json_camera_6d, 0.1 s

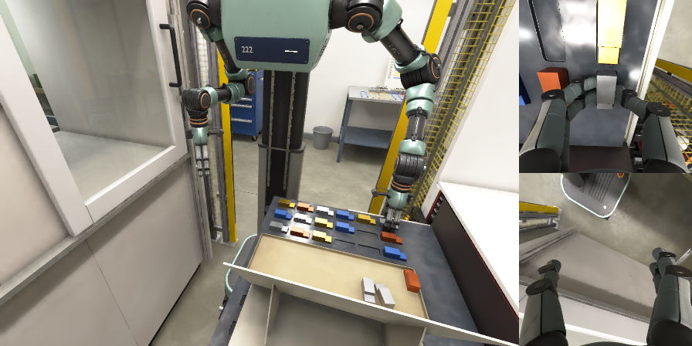R -211 -38 899, -2 86 50, 22 50 -84, 126, tips 0 -75 146, 12 74 147, -12 74 147. L 467 178 875, -2 86 51, 30 -48 83, 21, tips 0 20 145, 12 -18 146, -12 -18 146. Base. Camera 620, 2 -86 -51
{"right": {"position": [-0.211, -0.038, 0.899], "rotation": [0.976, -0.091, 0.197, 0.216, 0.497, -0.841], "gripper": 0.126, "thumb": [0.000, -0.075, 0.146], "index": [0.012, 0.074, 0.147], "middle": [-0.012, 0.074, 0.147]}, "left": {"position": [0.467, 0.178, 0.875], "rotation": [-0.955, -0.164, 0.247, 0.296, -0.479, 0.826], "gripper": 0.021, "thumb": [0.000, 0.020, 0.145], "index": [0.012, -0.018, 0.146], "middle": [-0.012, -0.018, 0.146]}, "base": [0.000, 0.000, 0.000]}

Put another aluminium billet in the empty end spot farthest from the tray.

{"right": {"position": [-0.211, -0.038, 0.899], "rotation": [0.976, -0.091, 0.197, 0.216, 0.497, -0.841], "gripper": 0.126, "thumb": [0.000, -0.075, 0.146], "index": [0.012, 0.074, 0.147], "middle": [-0.012, 0.074, 0.147]}, "left": {"position": [0.467, 0.175, 0.872], "rotation": [-0.955, -0.165, 0.247, 0.296, -0.480, 0.826], "gripper": 0.025, "thumb": [0.000, 0.022, 0.145], "index": [0.012, -0.021, 0.146], "middle": [-0.012, -0.021, 0.146]}, "base": [0.000, 0.000, 0.000]}
